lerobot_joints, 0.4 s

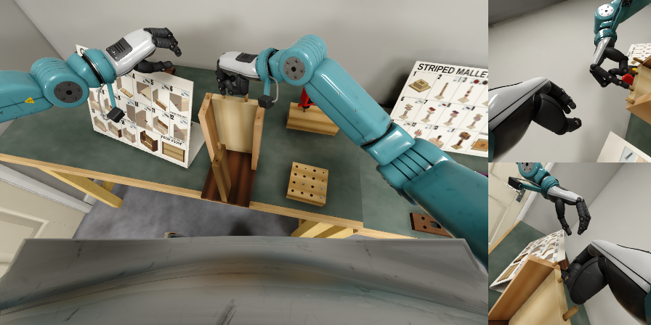R joints 46 16 -47 95 51 -54 -1, 506 51 1089, 14 35 -92, 56 74 37, 0, tips 21 45 80, 18 46 124, 6 44 74. L joints 75 63 -93 106 -101 -10 163, 544 172 1155, 64 -42 -65, -33 62 -72, 21, tips 15 -29 124, 21 -65 126, 4 -65 126. Torso joints 441. Base. Head 0 62. Camera 93 1 1479, 47 0 -88, 0 -100 0
{"right_j1.pos": 46.4, "right_j2.pos": 15.6, "right_j3.pos": -47.3, "right_j4.pos": 94.7, "right_j5.pos": 50.7, "right_j6.pos": -53.9, "right_j7.pos": -1.2, "right_grip.pos": 0, "right_thumb_x.pos": 21.3, "right_thumb_y.pos": 44.5, "right_thumb_z.pos": 80.0, "right_index_x.pos": 18.0, "right_index_y.pos": 46.0, "right_index_z.pos": 123.6, "right_middle_x.pos": 5.9, "right_middle_y.pos": 43.8, "right_middle_z.pos": 74.5, "left_j1.pos": 75.0, "left_j2.pos": 63.0, "left_j3.pos": -93.0, "left_j4.pos": 106.3, "left_j5.pos": -101.3, "left_j6.pos": -10.4, "left_j7.pos": 163.2, "left_grip.pos": 22, "left_thumb_x.pos": 14.9, "left_thumb_y.pos": -29.0, "left_thumb_z.pos": 124.4, "left_index_x.pos": 21.0, "left_index_y.pos": -64.6, "left_index_z.pos": 125.6, "left_middle_x.pos": 4.1, "left_middle_y.pos": -64.9, "left_middle_z.pos": 125.7, "t1.pos": 441.2, "forward.pos": 0.0, "left.pos": 0.0, "turn_left.pos": 0.0, "pan.pos": 0.0, "tilt.pos": 62.1}

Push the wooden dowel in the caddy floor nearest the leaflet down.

{"right_j1.pos": 46.2, "right_j2.pos": 15.8, "right_j3.pos": -47.9, "right_j4.pos": 94.1, "right_j5.pos": 50.6, "right_j6.pos": -55.1, "right_j7.pos": -1.3, "right_grip.pos": 0, "right_thumb_x.pos": 21.3, "right_thumb_y.pos": 44.6, "right_thumb_z.pos": 79.9, "right_index_x.pos": 19.4, "right_index_y.pos": 36.0, "right_index_z.pos": 118.6, "right_middle_x.pos": 5.9, "right_middle_y.pos": 43.8, "right_middle_z.pos": 74.3, "left_j1.pos": 75.0, "left_j2.pos": 62.9, "left_j3.pos": -92.9, "left_j4.pos": 106.2, "left_j5.pos": -101.1, "left_j6.pos": -10.2, "left_j7.pos": 163.1, "left_grip.pos": 22, "left_thumb_x.pos": 14.7, "left_thumb_y.pos": -28.8, "left_thumb_z.pos": 124.4, "left_index_x.pos": 20.9, "left_index_y.pos": -64.7, "left_index_z.pos": 125.8, "left_middle_x.pos": 4.2, "left_middle_y.pos": -64.8, "left_middle_z.pos": 125.8, "t1.pos": 440.4, "forward.pos": -0.1, "left.pos": -0.1, "turn_left.pos": 0.0, "pan.pos": 0.1, "tilt.pos": 62.0}
